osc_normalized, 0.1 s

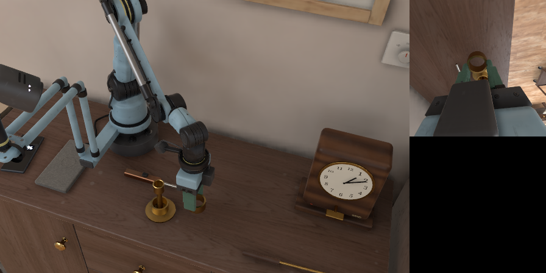R 282 -217 95, 0 0 -100, 0 -100 0, 40. Camera 515 -838 946, -23 68 -70, 94 34 2

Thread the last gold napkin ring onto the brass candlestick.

[-0.100, 0.003, 0.100, 0.000, 0.000, 0.000, 0.37]
